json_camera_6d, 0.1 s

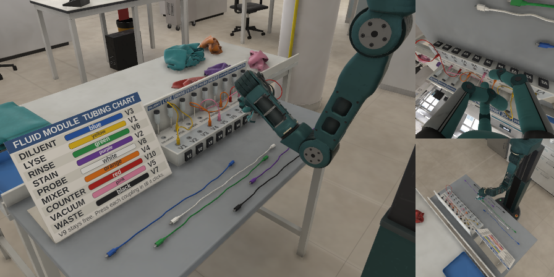R 149 -92 1213, -13 37 92, -90 34 -27, 27, tips 0 29 107, 16 9 152, -16 9 153. Base. Camera 1625, 0 -84 -54
{"arm": {"position": [0.149, -0.092, 1.213], "rotation": [0.417, 0.861, -0.290, -0.899, 0.344, -0.272], "gripper": 0.027, "thumb": [0.000, 0.029, 0.107], "index": [0.016, 0.009, 0.152], "middle": [-0.016, 0.009, 0.153]}, "base": [0.000, 0.000, 0.000]}

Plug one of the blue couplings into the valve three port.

{"arm": {"position": [0.138, -0.065, 1.202], "rotation": [0.553, 0.779, -0.295, -0.830, 0.486, -0.274], "gripper": 0.027, "thumb": [0.000, 0.030, 0.107], "index": [0.015, 0.009, 0.152], "middle": [-0.016, 0.009, 0.153]}, "base": [0.000, 0.000, 0.000]}
